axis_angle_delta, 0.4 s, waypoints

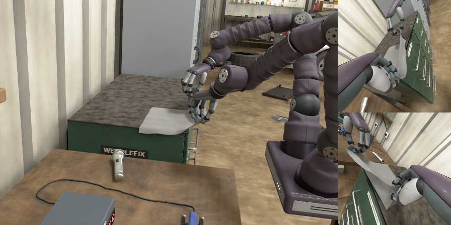R 519 -310 1058, 17 21 -96, 73 63 26, 1, tips 14 43 137, 21 55 140, 4 62 140, -12 56 135, -27 57 120. L 462 -50 1030, 8 -11 -99, -62 77 -14, 0, tips 14 -44 138, 21 -56 141, 4 -61 139, -12 -54 136, -28 -57 120. Camera 483 1233 1482, 8 -94 -32, -99 -11 7

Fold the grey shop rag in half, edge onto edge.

right position: 4.4 0.1 -0.2; rotation: -0.33 0.28 -0.90 15.6; gripper: 0.0; thumb: 0.3 1.2 -0.5; index: -0.1 -1.1 -0.4; middle: 0.0 -0.4 -0.1; ring: 0.0 -0.1 0.0; little: 0.0 -0.1 0.0
left position: 8.3 0.0 3.1; rotation: 0.35 0.26 0.90 10.7; thumb: 0.4 -1.5 -0.6; index: -0.1 1.3 -0.5; middle: 0.0 0.0 0.0; ring: 0.0 0.1 -0.1; little: 0.0 0.0 0.0
